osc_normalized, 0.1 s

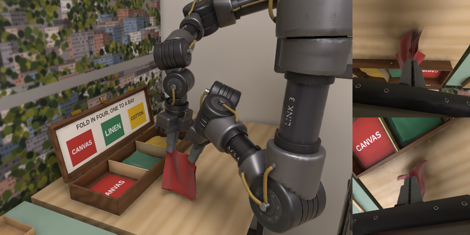R 428 42 143, 14 -2 -99, -25 -97 -2, 2. L 344 66 142, 40 -9 -91, 26 97 2, 3. Base. Camera 42 770 553, 42 -83 -35, -89 -45 -1

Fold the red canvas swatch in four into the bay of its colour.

[0.004, 0.017, -0.004, 0.107, -0.004, -0.211, 0.96, 0.038, 0.074, -0.005, 0.090, -0.007, -0.186, 0.99, 0.000, 0.000, 0.000]
